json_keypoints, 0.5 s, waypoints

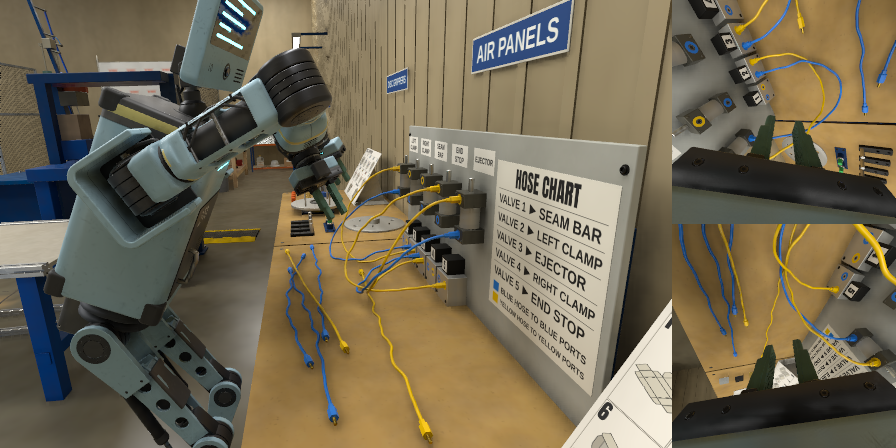R 423 -130 252, 42 -39 -82, 86 45 22, 25. L 479 220 273, 49 11 -86, -76 54 -36, 25. Base. Camera 331 -1044 466, 10 96 -26, 99 -11 -3
{"right": {"points": [372.5, -83.0, 350.2, 403.1, -140.0, 246.6, 442.3, -119.5, 256.8]}, "left": {"points": [419.8, 206.1, 375.9, 461.8, 232.0, 264.3, 496.3, 207.6, 280.8]}, "base": [0.0, 0.0, 0.000]}

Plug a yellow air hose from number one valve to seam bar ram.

{"right": {"points": [419.9, -253.5, 278.7, 417.4, -326.6, 180.8, 462.0, -318.6, 184.3]}, "left": {"points": [432.0, 86.2, 305.1, 448.0, 129.5, 192.1, 489.8, 114.2, 201.3]}}
